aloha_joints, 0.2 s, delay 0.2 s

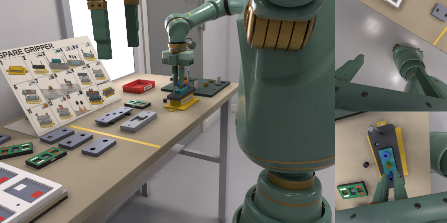R joints 104 67 -109 127 -125 93 -42, 390 -289 82, 0 0 -100, -97 26 0, 12. L joints 16 131 11 125 162 -96 62, 338 334 323, 0 0 -100, 0 -100 0, 110. Torso joints 285. Base. Camera 118 826 400, 26 -90 -35, -96 -26 -4
[0.275, 2.286, 0.191, 2.190, 2.830, -1.669, 1.085, 1.00, 1.824, 1.173, -1.895, 2.220, -2.176, 1.619, -0.738, 0.11, 0.285, 0.000, 0.000, 0.000]

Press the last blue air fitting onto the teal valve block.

[0.275, 2.286, 0.191, 2.190, 2.830, -1.669, 1.085, 1.00, 1.808, 1.171, -1.899, 2.216, -2.186, 1.604, -0.729, 0.06, 0.285, 0.000, 0.000, 0.000]
